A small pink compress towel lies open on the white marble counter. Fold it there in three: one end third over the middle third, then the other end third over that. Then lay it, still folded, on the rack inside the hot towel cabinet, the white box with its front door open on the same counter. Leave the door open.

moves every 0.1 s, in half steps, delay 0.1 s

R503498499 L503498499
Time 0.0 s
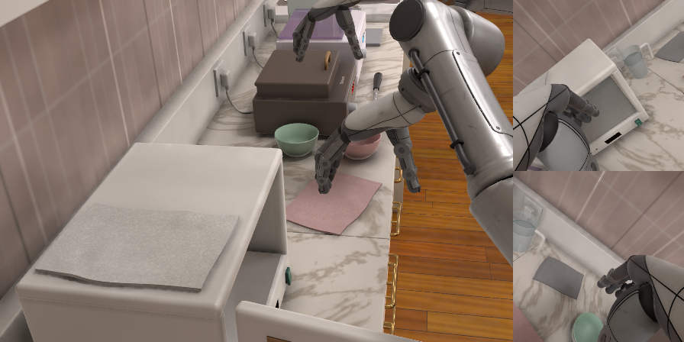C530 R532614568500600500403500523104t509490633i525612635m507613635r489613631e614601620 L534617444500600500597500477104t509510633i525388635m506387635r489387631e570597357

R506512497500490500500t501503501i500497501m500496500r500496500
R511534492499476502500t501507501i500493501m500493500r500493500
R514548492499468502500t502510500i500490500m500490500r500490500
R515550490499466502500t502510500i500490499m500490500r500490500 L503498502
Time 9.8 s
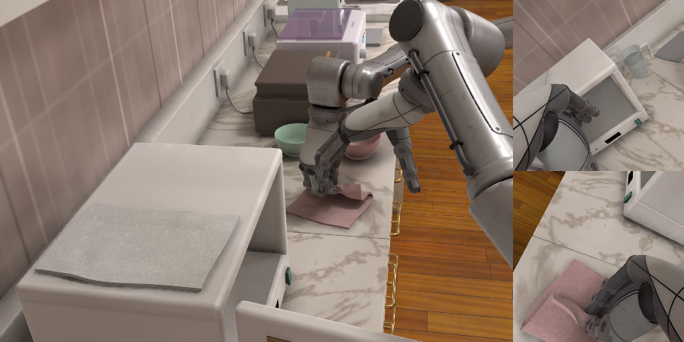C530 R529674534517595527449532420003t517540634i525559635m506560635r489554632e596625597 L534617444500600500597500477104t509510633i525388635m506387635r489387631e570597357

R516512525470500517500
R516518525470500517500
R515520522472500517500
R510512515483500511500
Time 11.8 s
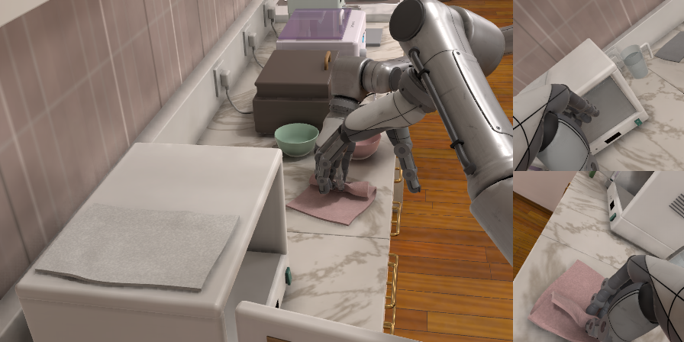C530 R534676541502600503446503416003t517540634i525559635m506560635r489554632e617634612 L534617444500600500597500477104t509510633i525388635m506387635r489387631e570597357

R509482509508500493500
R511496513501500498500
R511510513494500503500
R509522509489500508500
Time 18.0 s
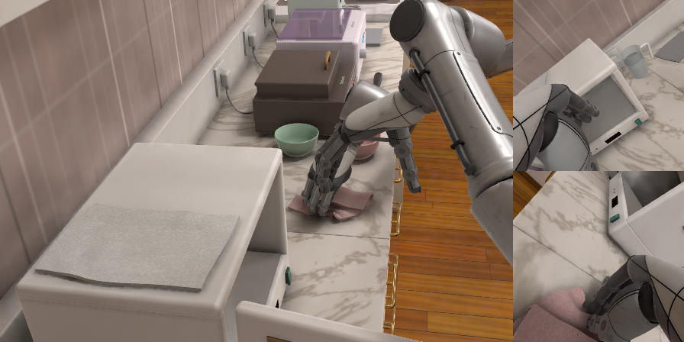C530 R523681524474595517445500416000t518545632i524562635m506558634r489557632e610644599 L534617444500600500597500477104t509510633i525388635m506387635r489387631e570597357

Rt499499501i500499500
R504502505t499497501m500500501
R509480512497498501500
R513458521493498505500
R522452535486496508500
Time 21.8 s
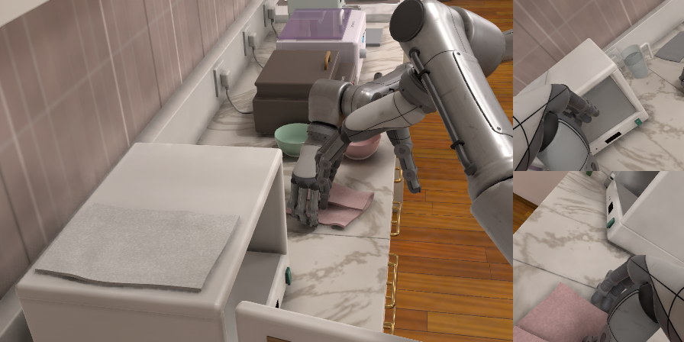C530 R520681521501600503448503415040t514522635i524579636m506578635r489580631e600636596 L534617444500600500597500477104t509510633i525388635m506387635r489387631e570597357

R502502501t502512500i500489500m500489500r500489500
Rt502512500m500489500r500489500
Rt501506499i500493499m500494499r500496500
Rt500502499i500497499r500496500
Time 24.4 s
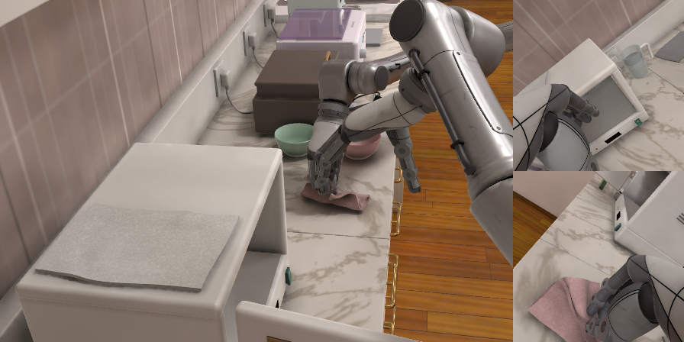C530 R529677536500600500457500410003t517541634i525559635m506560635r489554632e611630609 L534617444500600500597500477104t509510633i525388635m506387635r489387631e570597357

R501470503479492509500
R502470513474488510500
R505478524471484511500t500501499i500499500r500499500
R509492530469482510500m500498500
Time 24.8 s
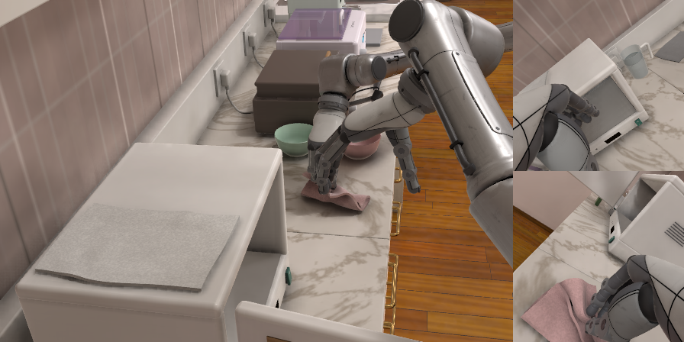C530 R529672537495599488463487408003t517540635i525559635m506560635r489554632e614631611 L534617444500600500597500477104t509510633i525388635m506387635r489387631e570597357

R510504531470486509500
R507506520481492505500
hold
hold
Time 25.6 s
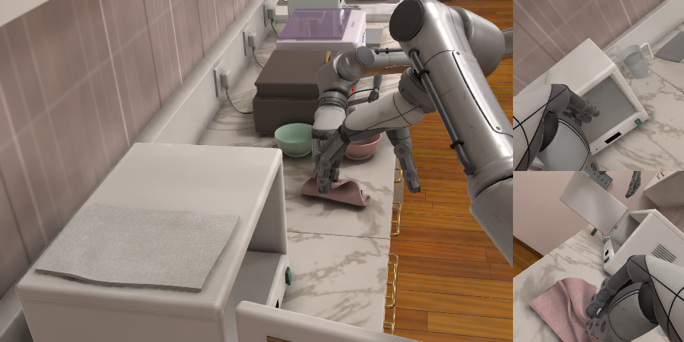C530 R530672542490594467474466410003t517540634i525558635m506559636r489553632e620636612 L534617444500600500597500477104t509510633i525388635m506387635r489387631e570597357

hold
R495490484512508495500
R489486466525516491500
R482490451530518491500
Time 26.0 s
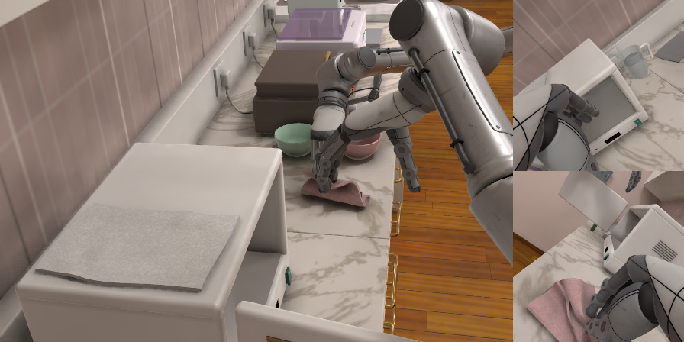C530 R529671540492596473470472409003t517540634i525558635m506559636r489553632e619635612 L534617444500600500597500477104t509510633i525388635m506387635r489387631e570597357

R477500442528518490500
R477512439526516490500
R477522442524514490500
R483532452517510494500
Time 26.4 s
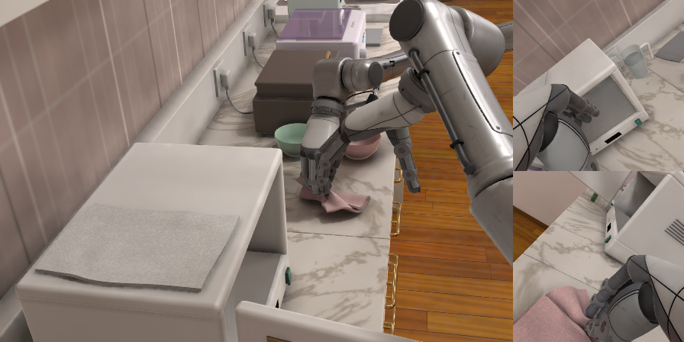C530 R524673529498600494457494410003t517540634i525558635m506559636r489553632e607630606 L534617444500600500597500477104t509510633i525388635m506387635r489387631e570597357

R487536465514506496500
R496524482
R500506496502502501500
hold
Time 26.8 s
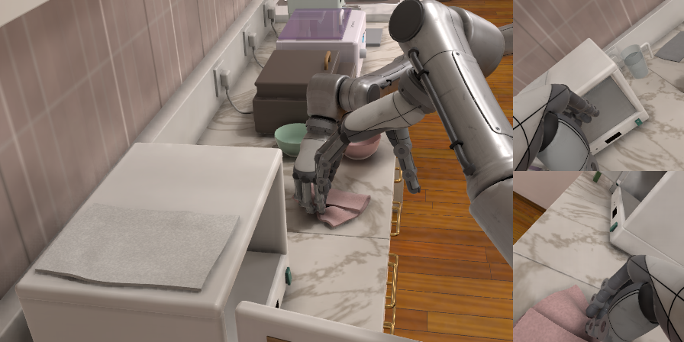C530 R521679523501600502453503412003t517540634i525558635m506559636r489553632e600631598 L534617444500600500597500477104t509510633i525388635m506387635r489387631e570597357

hold
hold
hold
R503478502
R506458506497500501500
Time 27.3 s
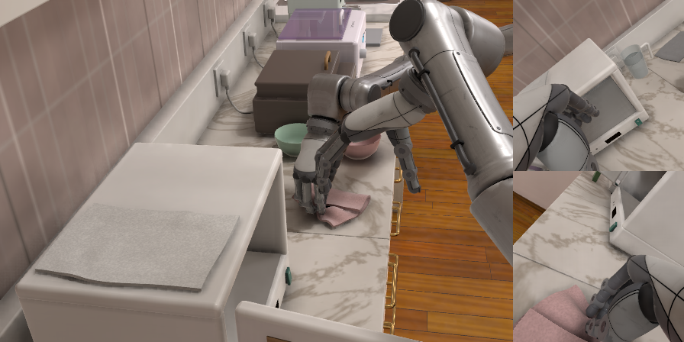C530 R521679523501600502453502412003t517540634i525558635m506559636r489553632e600632598 L534617444500600500597500478104t509510633i525388635m506387635r489387631e570597357

R511452517496498503500
R517460528494498503500
R522472539491498504500
R526484549491498504500
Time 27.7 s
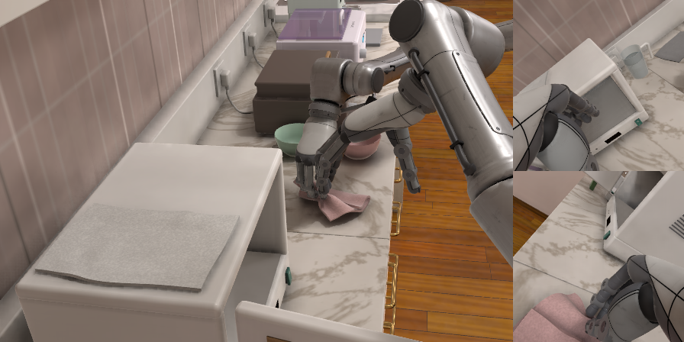C530 R523670526499600499454499411003t517540634i525558635m506559636r489553632e603628603 L534617444500600500597500477104t509510633i525388635m506387635r489387631e570597357

R527502550497496501500
R526514544501496498500
R518522529505498496500
R508526514507500495500
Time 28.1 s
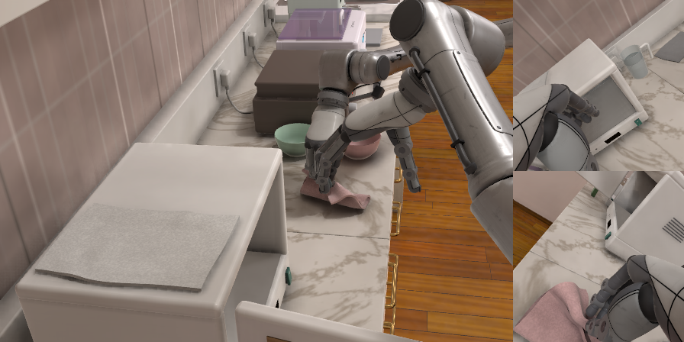C530 R528670536498600496456496410002t517540634i525558635m506559636r489553632e611628610 L534617444500600500597500477104t509510633i525388635m506387635r489387631e570597357

R503528504
R503526499503500499500
R503514499
hold
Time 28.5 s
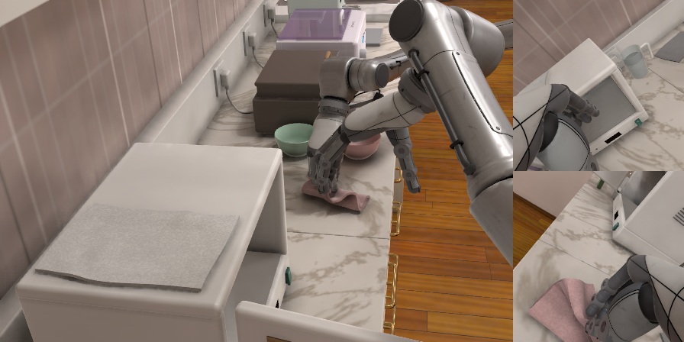C530 R529676537500600500456500410002t517540634i525558635m506559635r489553632e611629609 L534617444500600500597500477104t509510633i525388635m506387635r489387631e570597357

hold
hold
hold
R498484495
R494468485
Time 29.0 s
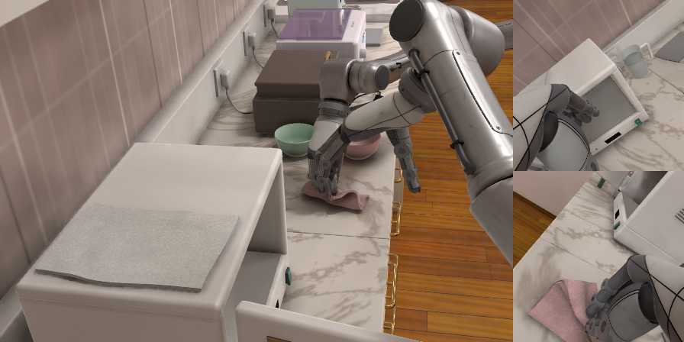C530 R529677537500600500456500410002t517540634i525558635m506559635r489553632e611629609 L534617444500600500597500477104t509510633i525388635m506387635r489387631e570597357

R485470469500502500500
R479482456500504500500
R475502450503504499500
R477518451503504499500
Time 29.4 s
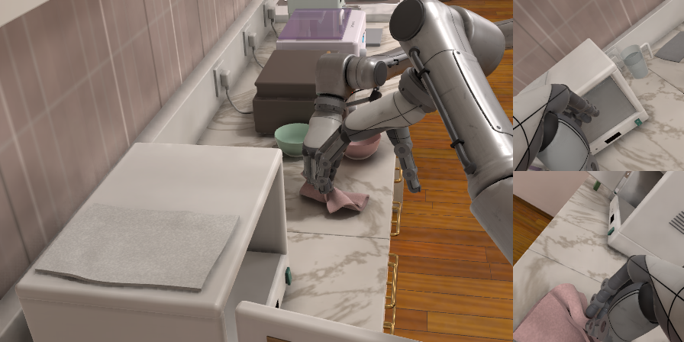C530 R526672531500600500455500411002t517540634i525558635m506559635r489553632e606628606 L534617444500600500597500477104t509510633i525388635m506387635r489387631e570597357

R481532460503502499500
R486534472
R494522485
R502508497
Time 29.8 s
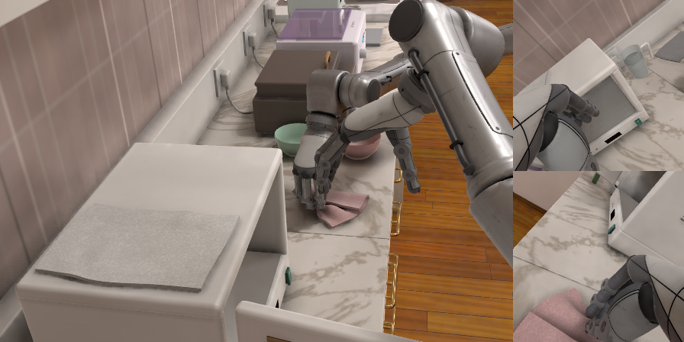C530 R521678522502600502453503412002t517540634i525558635m506559635r489553632e600631598 L534617444500600500597500477104t509510633i525388635m506387635r489387631e570597357

hold
hold
hold
hold
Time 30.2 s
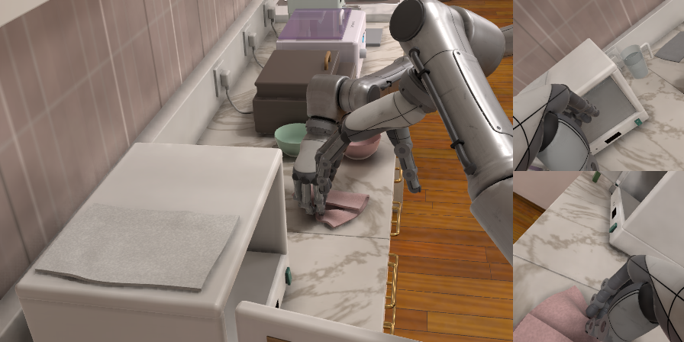C530 R521679522501600502453502412002t517540634i525558635m506559635r489553632e600632597 L534617444500600500597500477104t509510633i525388635m506387635r489387631e570597357

R502496501t500500501i500502500m500501500r500502500
R502494501t499493501i500509501m501509501r500512501
R502488497503500504500t498486500i500516500m500516500r500517501
R500482491503500506500t498485499i500517500m500516500r500518500
R496482486504500509500r500511499
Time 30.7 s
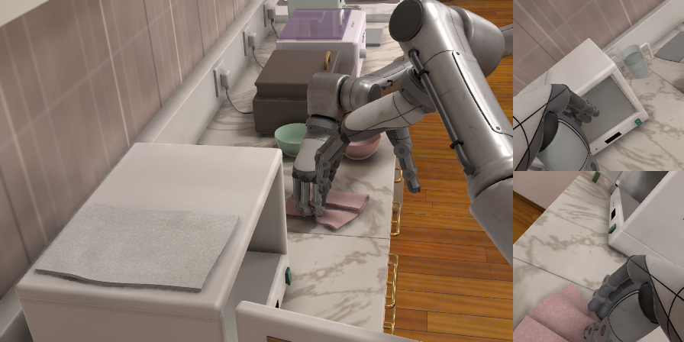C530 R521677521499600503453503412023t515531635i525570636m506571636r489567632e600632597 L534617444500600500597500477104t509510633i525388635m506387635r489387631e570597357

R494484483504500509500r500509499
R493488480505500507500i500501500e485490490
R495492481505500507500e486494488
R498494487
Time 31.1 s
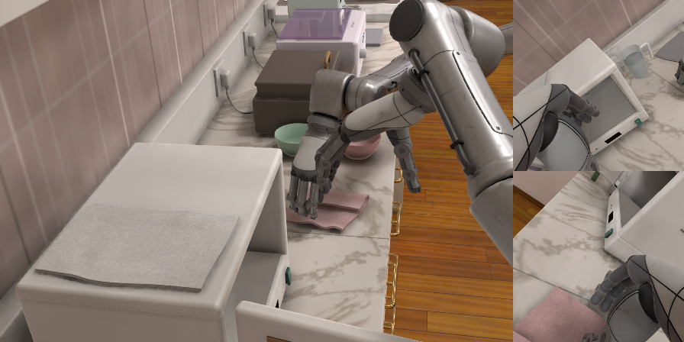C530 R519675518494600507453503412037t514524634i525578636m506577636r489578631e597630596 L534617444500600500597500477104t509510633i525388635m506387635r489387631e570597357

hold
hold
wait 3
R503500504
hold
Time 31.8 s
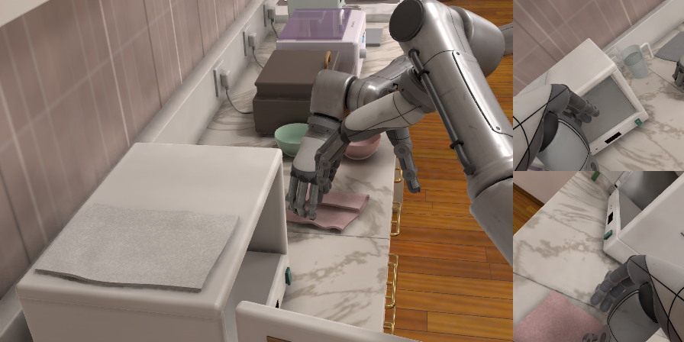C530 R518674516492599507453503412038t514524634i525578636m506577636r489578631e597630595 L534617444500600500597500477104t509510633i525388635m506387635r489387631e570597357

hold
hold
R496514503499498502500
R492530502499496502500
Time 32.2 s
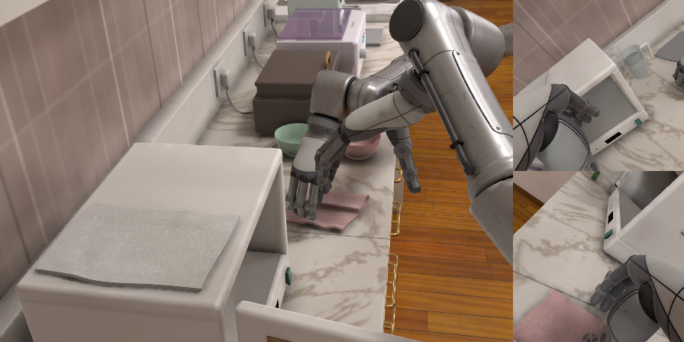C530 R518675517492599507453503412038t514524634i525578636m506577636r489578631e597630595 L534617444500600500597500477104t509510633i525388635m506387635r489387631e570597357

R496534503
R501526503
R502512501
hold
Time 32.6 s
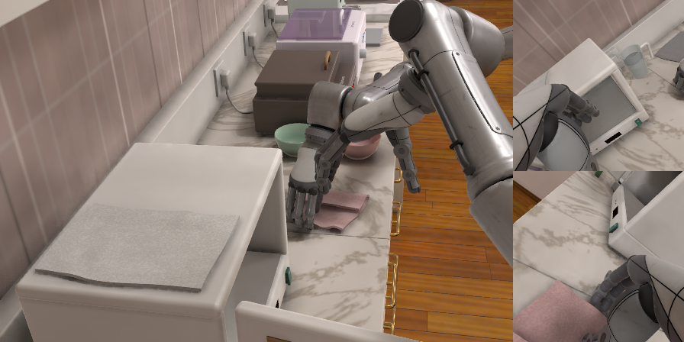C530 R517681517492599507454502411038t514524634i525577635m506577636r489578631e597633594 L534617444500600500597500477104t509510633i525388635m506387635r489387631e570597357

hold
hold
R503502502t501504500i500497500m500496499r500497500
R503502502500500500500t501507500i500493500m500492499r500493500
Rt502510500i500490500m500490500r500490500
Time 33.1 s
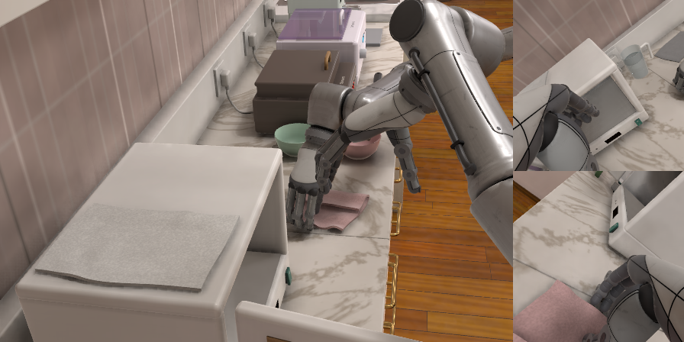C530 R517681517491599507454502411037t514524634i525577635m506576635r489578631e597633594 L534617444500600500597500477104t509510633i525388635m506387635r489387631e570597357

Rt502511500i500488500m500489500r500489500
Rt502510500i500494500m500496500r500495500
Rt500503500i500494500m500495500r500495500
Rt501504500m500497500
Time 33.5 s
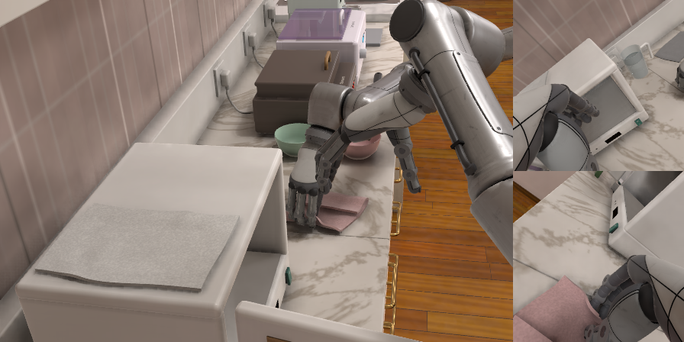C530 R517681517491599506454502411015t516535634i525566636m506565635r489566631e597634594 L534617444500600500597500477104t509510633i525388635m506387635r489387631e570597357

Rt501506498i499495498m500497499r500495500
Rt502519493i498488495m500494497r500494500
Rt503527489i498485494m500492496r500494500
Rt502520493i499490497m500494498
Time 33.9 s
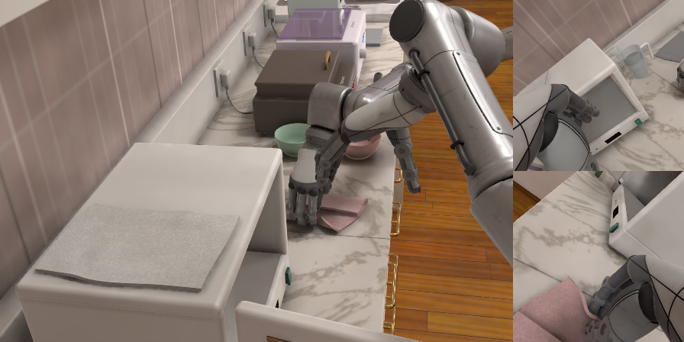C530 R517681517492599507454502411003t517541633i524560634m506562635r489561632e597634594 L534617444500600500597500477104t509510633i525388635m506387635r489387631e570597357

Rt501517494
Rt501515494i498491497
Rt501512496i499493498m500496499r500499500
Rt500508497i499495498m500497499
Rt500505499i500496499m500498500r500499500
Rt500503499i500497499r500499500
Rt500502500i500498500m500499500
Rt500501500i499499500
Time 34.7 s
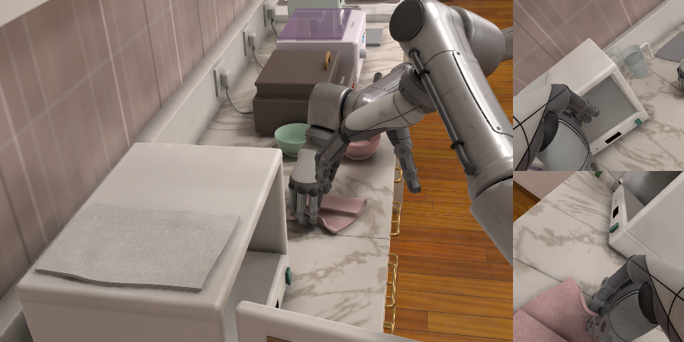C530 R517681517491599507454502411001t517542633i525559635m507560635r489556632e597634594 L534617444500600500597500477104t509510633i525388635m506387635r489387631e570597357

R504490505t499500500
R507470508497498501500i500499500r500499500
R512452516494498503500
R518448526490500501500t500500501
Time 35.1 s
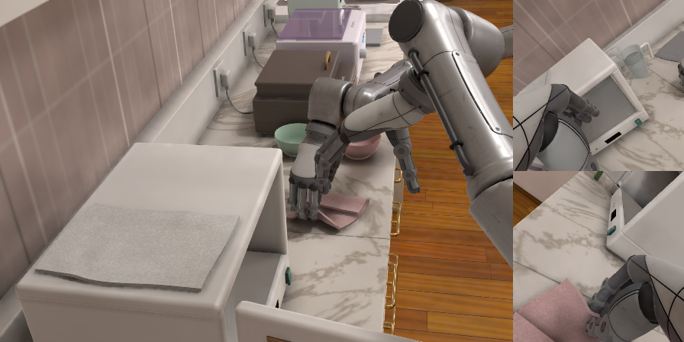C530 R517677518491599505455501411002t517541634i525559635m507560635r489555632e598632595 L534617444500600500597500477104t509510633i525388635m506387635r489387631e570597357

R525458537488500500500
R530470549488498500500
R532486554488500500500m500499500r500499500
R533504555489500499500i500499500
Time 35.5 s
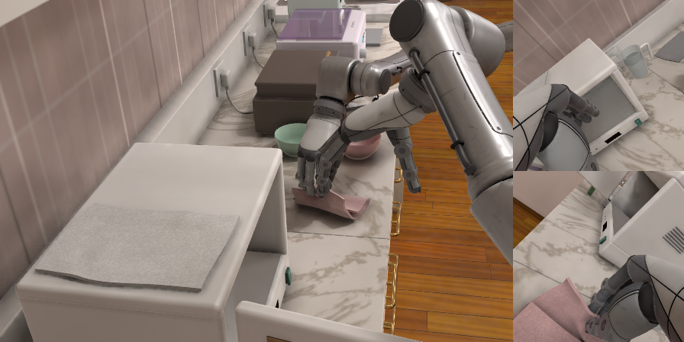C530 R522669526489599497456493411003t517541635i525559635m507560635r489554632e604629604 L534617444500600500597500477104t509510633i525388635m506387635r489387631e570597357

R532518550496500495500r500499500
R523524540505500491500m500498500r500499500
R516528525510500490500t500502500i500499500
R508528511511500492500r500499500
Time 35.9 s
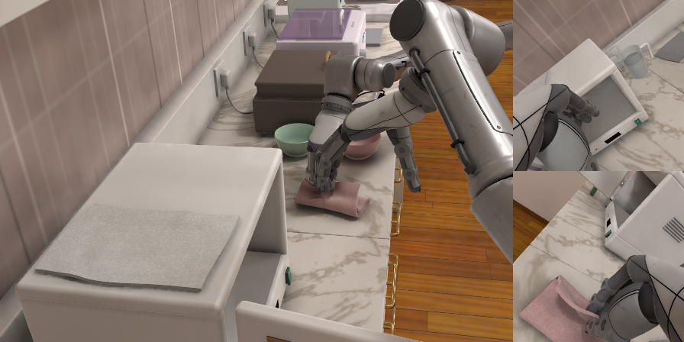C530 R528673536493600496455494411003t517540635i525559636m507559636r489553632e613630611 L534617444500600500597500477104t509510633i525388635m506387635r489387631e570597357

R503520502509500496500i500498499r500499500
Rt501503499m500498499r500498500
R503500502i500498500
R503498502
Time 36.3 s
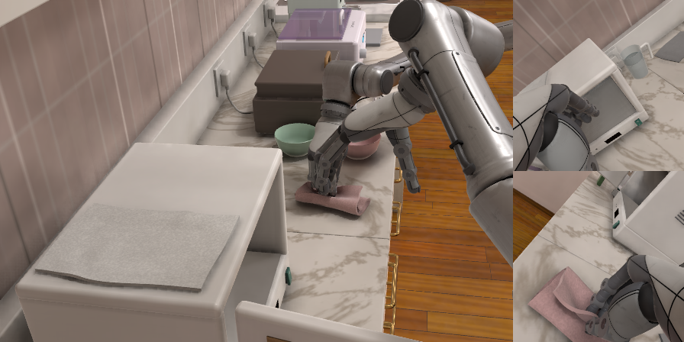C530 R529677537496600501455500411002t517540635i525558635m507558636r489552632e612630610 L534617444500600500597500477104t509510633i525388635m506387635r489387631e570597357

hold
R502498501501500498500
Rr500501500
R504498505505500498500t500498500i500505501m500505501r500508501
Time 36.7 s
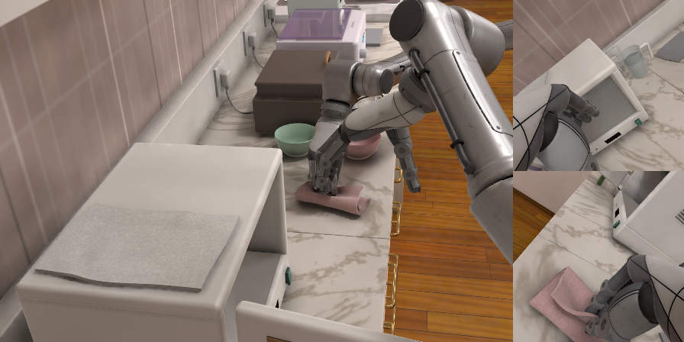C530 R529677537497600502455500411002t517540635i525557636m507558635r489551632e611629610 L534617444500600500597500477104t509510633i525388635m506387635r489387631e570597357

R507496508509500496500t498487500i500515501m500514501r500522502
R509496509513500493500t497480499i500520500m499517500r500531501
R507496508513500493500i499519499m499520499r500521499
R505496507513500493500r500510498
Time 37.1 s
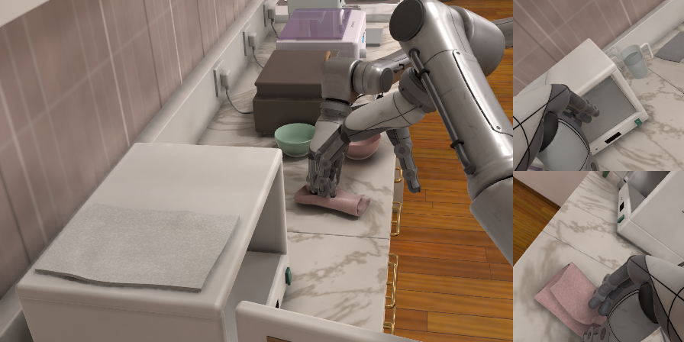C530 R530677539500600509455508411032t514525635i525574636m506573636r489577633e610627610 L534617444500600500597500477104t509510633i525388635m506387635r489387631e570597357

R504494505512500495500m500506500r500503499
R505484503506500497500
R505476503t500499500
R502468501
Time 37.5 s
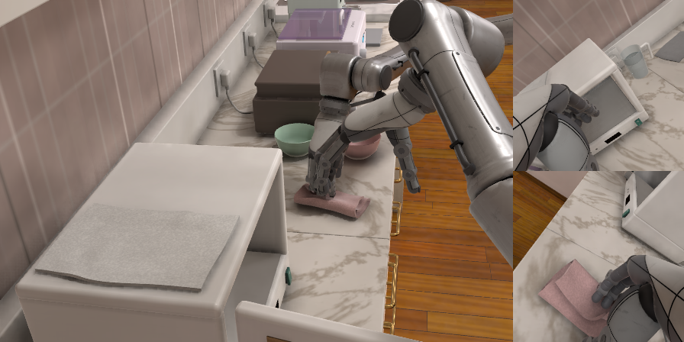C530 R531675540504599515456515412047t513520634i524582636m506583636r489582632e607624609 L534617444500600500597500477104t509510633i525388635m506387635r489387631e570597357

R502466497
R499464490495502502500
R497462485486506504500
R498466483481510505500
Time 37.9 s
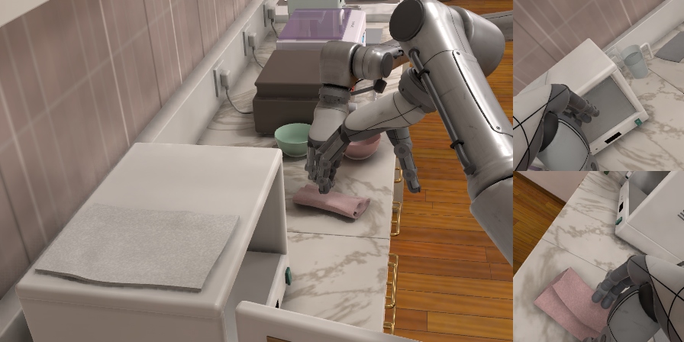C530 R530667538503599512454512412047t513519634i524582636m506583636r489583632e607621609 L534617444500600500597500477104t509510633i525388635m506387635r489387631e570597357

R500474484478512506500
R500486491484508505500
hold
hold
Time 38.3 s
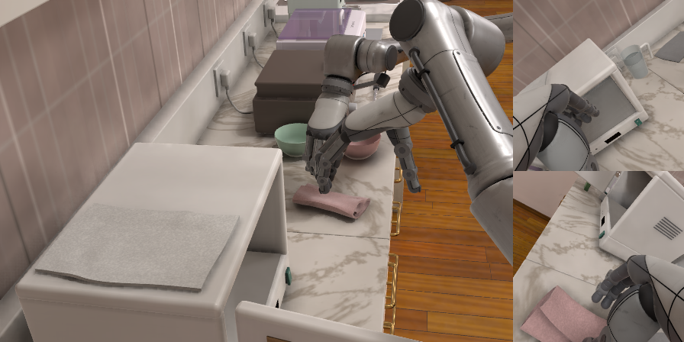C530 R529663535500600500448500414047t513519634i524582636m506583636r489583632e609623611 L534617444500600500597500477104t509510633i525388635m506387635r489387631e570597357

hold
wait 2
R504500500
hold
R503498499
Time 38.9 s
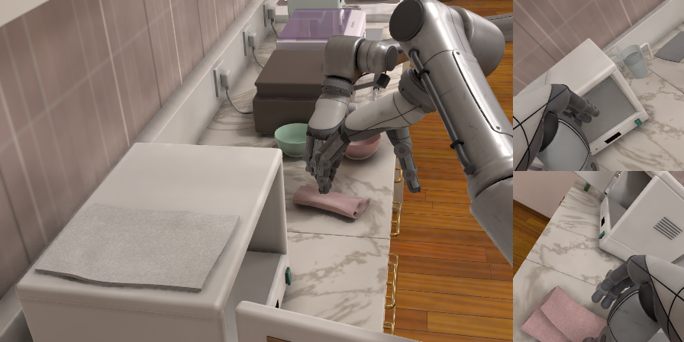C530 R530663535500600500449500414047t513519634i524582636m506583636r489583632e610623611 L534617444500600500597500477104t509510633i525388635m506387635r489387631e570597357

hold
hold
R512526507488500505500
R523552513476502510500
R524558515476502510500
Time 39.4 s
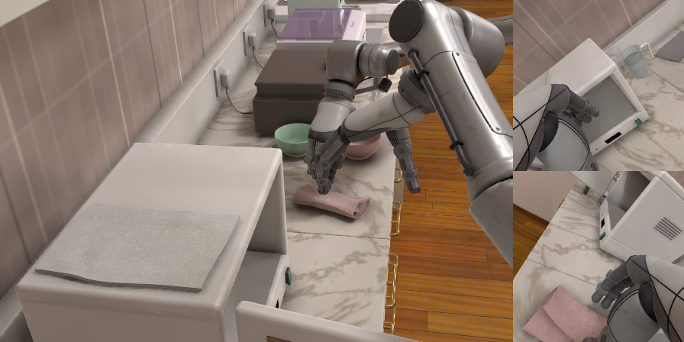C530 R531667535498600494448494415047t513519634i524582636m506582636r489583632e612625612 L534617443500600500597500477104t509510633i525388635m506387635r489387631e570597357

R518552512480500507500
R510546506
R506538501
R503522499500500500500
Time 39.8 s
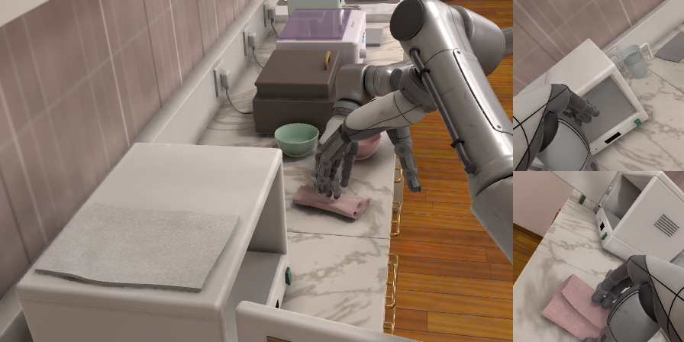C530 R534678537493598483449482416047t513519634i524582636m506582636r489583632e622635614 L534617444500600500597500477104t509510633i525388635m506387635r489387631e570597357

hold
hold
hold
Ri501499500m500499500r500499500
R503498502497500501500t501504500i500495500m500496500r500496500
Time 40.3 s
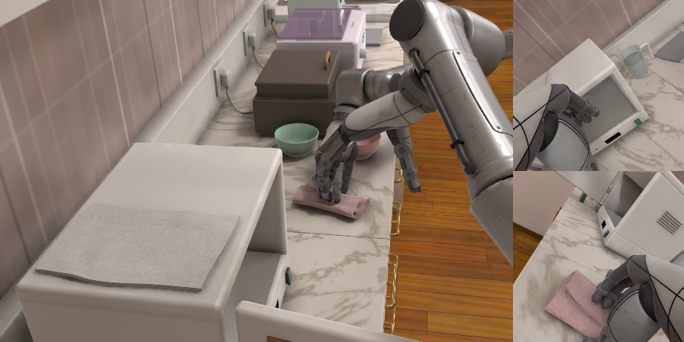C530 R534680537493598483449482416047t513519634i524582636m506583636r489583632e623636613 L534617444500600500597500477104t509510633i525388635m506387635r489387631e570597357

R505498503496500503500t501507500i500492500m500492500r500492500
R506500506495500504500t502510500i500494500m500490500
R506500506495500504500t501506500i500494500m500494500r500494500
R505500507494500503500i500495500m500495500r500495500
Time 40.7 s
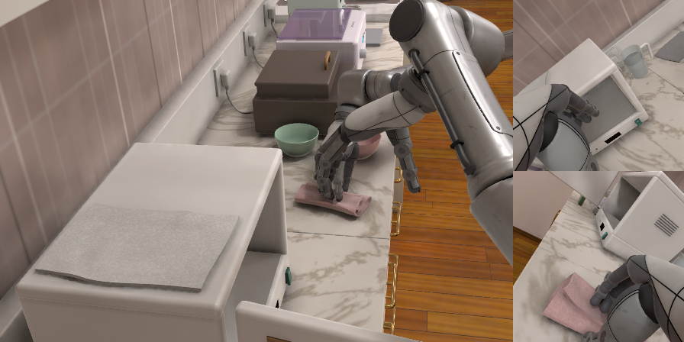C530 R534680537491598480449478417032t515527634i525575636m506574636r489575632e625637614 L534617444500600500597500477104t509510633i525388635m506387635r489387631e570597357

R507500508493500505500t501503500
R507500508493500505500t500506499i500495499m500497499r500496500
R507498508493500505500t502518495i499489496m500493497r500494500
R504500505494500503500t502524492i498485495m500491497r500494500
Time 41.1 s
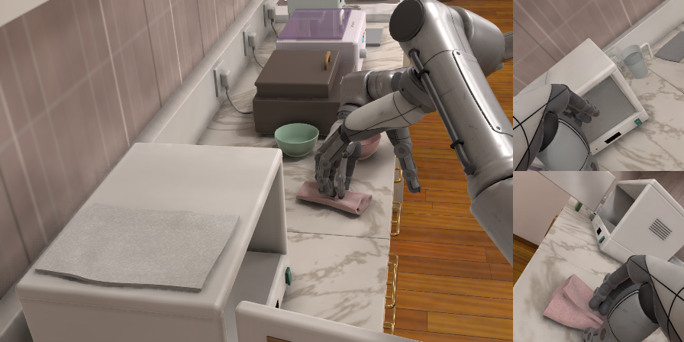C530 R535680539488596474450472418022t516532634i525569635m506571635r489569632e628638615 L534617444500600500597500477104t509510633i525388635m506387635r489387631e570597357

Rt501515495i499491497m500494498
R503498499t499504499i500497500m500498500r500497500
Rt499500500i500499500
Rt499498501i500499501m500499501r500498500
Rt499498501r500498499
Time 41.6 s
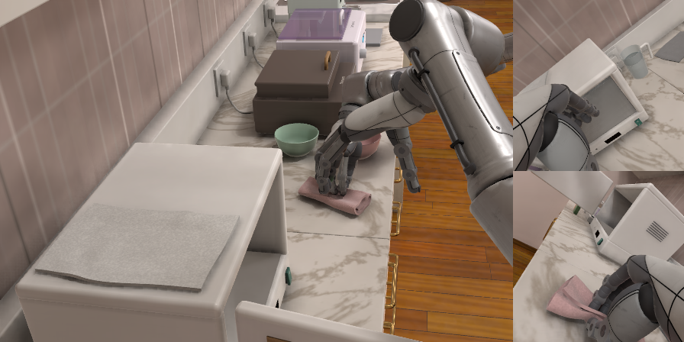C530 R535680539487595472450470419008t517541632i524563634m506565634r489563632e630639616 L534617444500600500597500477104t509510633i525388635m506387635r489387631e570597357

Rt499497501i500501500m500501500r500500499
R501498498t498493501i500506500m500505500r500506500
R501494498505500498500t498489502i501511501m500509501r500510500e488490500
R502486497511502497500t498489501i501511501m500509501r500510500e480480503
R502478497517502494500t499493501r500508500
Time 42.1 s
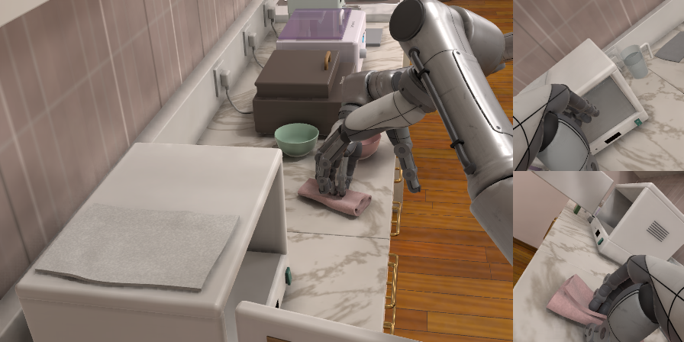C530 R535679539487596474450471418020t516533633i524569635m506570635r489568631e629638616 L534617444500600500597500477104t509510633i525388635m506387635r489387631e570597357

R503472499523500492500r500504500
R503470499524500490500
R501474498522500489500
R501482498515500490500
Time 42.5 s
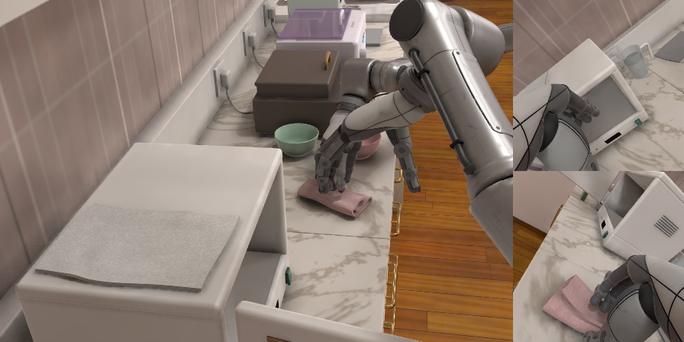C530 R535674539493599489448487415034t514526634i525576635m506576635r489576631e623631616 L534617444500600500597500477104t509510633i525388635m506387635r489387631e569597357

hold
hold
hold
R494506485506494497500
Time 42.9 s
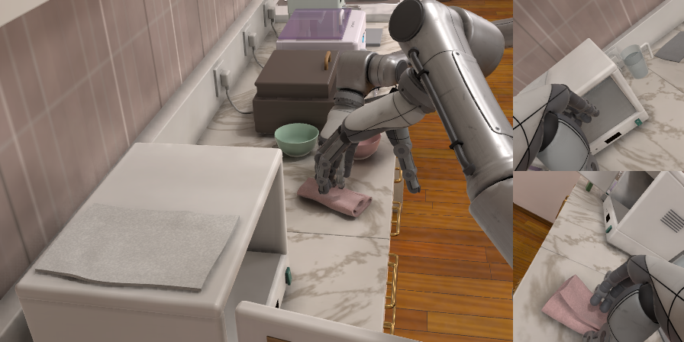C530 R535672539497600495448495415034t514526634i525576635m506576635r489576631e619628615 L534617444500600500597500477104t509510633i525388635m506387635r489387631e569597357

R489514471513488493500
R490526476509490496500
R497532489
R503522499
